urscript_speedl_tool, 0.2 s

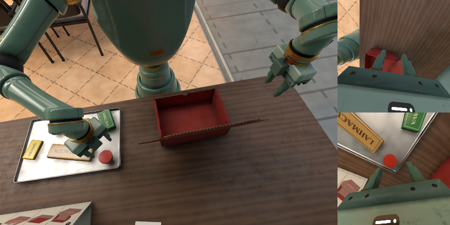R -269 577 205, 0 100 3, 64 -2 77, 67. L 302 445 344, -1 100 4, 24 4 -97, 43. Base. Camera 1482, -4 86 50, 100 5 0

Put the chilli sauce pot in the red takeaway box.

speedl(in_tool([0.003, -0.041, 0.031, 0.00, 0.01, -0.11]), a=5) # right
rq_move(99) # right
speedl(in_tool([0.010, 0.015, -0.014, 0.02, 0.01, 0.26]), a=5) # left
rq_move(155) # left
set_base([0.000, 0.000, 0.00])
